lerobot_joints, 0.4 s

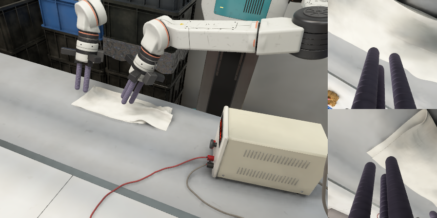R joints 92 86 72 120 -92 -71 -30, 539 -425 55, 34 -1 -94, -94 1 -34, 20. L joints 85 -1 80 88 -91 -71 146, 533 -261 56, 23 -33 -91, -47 78 -40, 20. Torso joints 685. Camera 1152 67 569, -75 -24 -62, -36 93 8
{"right_j1.pos": 91.6, "right_j2.pos": 86.4, "right_j3.pos": 72.4, "right_j4.pos": 120.1, "right_j5.pos": -92.0, "right_j6.pos": -71.0, "right_j7.pos": -30.1, "right_grip.pos": 17, "left_j1.pos": 84.7, "left_j2.pos": -0.6, "left_j3.pos": 79.7, "left_j4.pos": 88.0, "left_j5.pos": -90.8, "left_j6.pos": -70.9, "left_j7.pos": 146.0, "left_grip.pos": 17, "t1.pos": 685.2}

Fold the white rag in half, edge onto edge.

{"right_j1.pos": 90.7, "right_j2.pos": 85.8, "right_j3.pos": 71.4, "right_j4.pos": 119.3, "right_j5.pos": -93.8, "right_j6.pos": -69.0, "right_j7.pos": -30.1, "right_grip.pos": 17, "left_j1.pos": 83.9, "left_j2.pos": -0.9, "left_j3.pos": 78.8, "left_j4.pos": 87.3, "left_j5.pos": -92.1, "left_j6.pos": -69.7, "left_j7.pos": 145.8, "left_grip.pos": 17, "t1.pos": 685.2}
